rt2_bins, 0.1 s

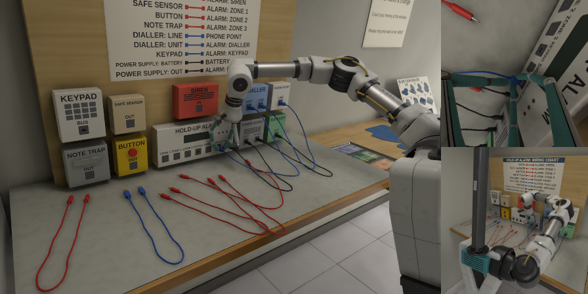R 738 -3 51, 31 -8 -95, 92 -22 32, 16, tips 0 -19 167, 11 4 200, -12 3 200. Base. Camera -26 717 495, 67 -63 -39, -67 -74 5

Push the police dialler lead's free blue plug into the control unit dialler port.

0 128 128 129 128 128 128 254 128 128 128 128 128 128 128 128 128 128 128 128
